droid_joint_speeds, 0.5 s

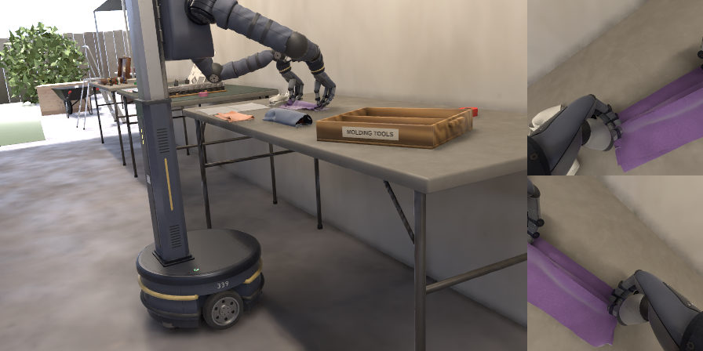R joints 55 33 -72 86 47 -68 51, 569 -130 828, -26 5 -96, 96 8 -26, 0, tips 16 42 123, 20 57 126, 4 57 126, -12 51 122, -28 52 109. L joints 35 13 -40 86 19 -87 44, 562 77 829, -26 -9 -96, -96 -8 26, 0, tips 17 -44 122, 21 -58 125, 4 -56 124, -12 -53 122, -27 -55 109. Torso joints 736. Base. Camera -622 -1959 1086, 43 87 -25, 89 -46 -8

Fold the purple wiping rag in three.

[0.01, -0.02, 0.01, -0.06, -0.02, 0.05, -0.03, 0.75, -0.004, -0.051, 0.011, 0.001, 0.035, 0.006, -0.001, 0.029, 0.004, 0.000, 0.024, -0.001, 0.000, 0.026, 0.000, 0.02, 0.00, 0.00, -0.04, -0.03, 0.07, -0.01, 0.74, -0.003, 0.047, 0.011, 0.001, -0.032, 0.007, 0.000, -0.023, 0.004, 0.000, -0.026, 0.000, 0.000, -0.027, 0.000, 0.000, 0.000, 0.000, 0.000]
